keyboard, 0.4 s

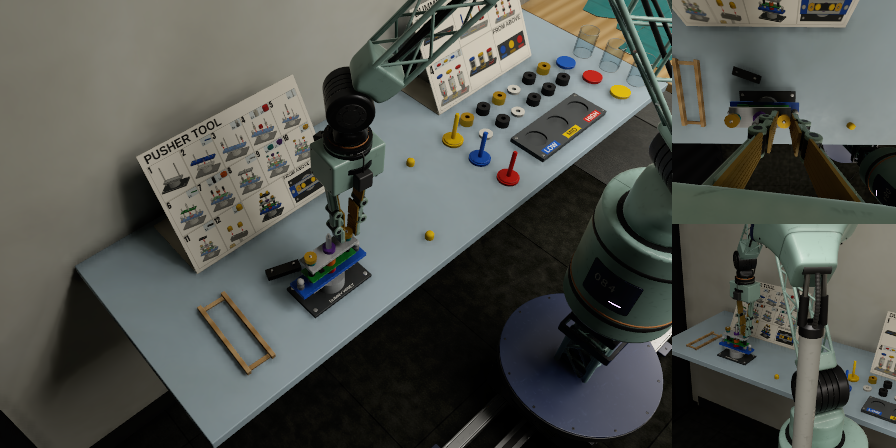R 19 1038 859, 0 100 0, 83 0 56, 25. Base. Camera 1197, 0 77 64, 100 0 0

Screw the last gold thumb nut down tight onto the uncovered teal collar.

> e19 x25
